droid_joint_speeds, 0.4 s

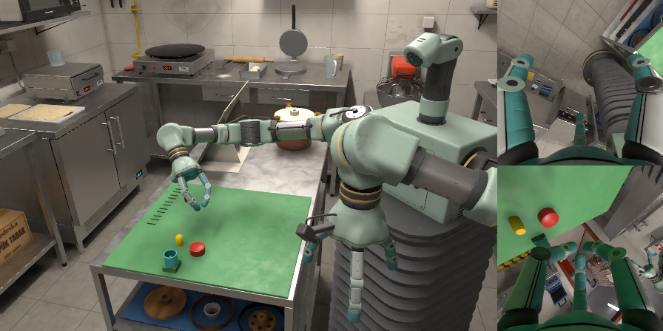R joints 64 57 -48 66 -100 118 49, 529 -345 143, 1 78 -63, -21 62 76, 11, tips 0 -14 146, 12 7 146, -12 7 146. L joints 116 40 -90 91 -119 134 -65, 493 229 303, 0 1 -100, 35 -94 0, 142, tips 0 82 146, 71 -41 147, -71 -41 147. Torso joints 378. Base. Camera 883 589 779, -43 -77 -46, -86 50 -3

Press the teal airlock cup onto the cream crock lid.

[0.58, -0.43, -0.65, -0.23, -0.42, 0.12, 0.23, 0.92, 0.000, 0.000, 0.000, 0.000, 0.000, 0.000, 0.000, 0.000, 0.000, 0.00, 0.00, 0.00, 0.00, 0.00, 0.00, 0.00, 0.00, 0.000, 0.000, 0.000, 0.000, 0.000, 0.000, 0.000, 0.000, 0.000, 0.000, 0.000, 0.000, 0.000]
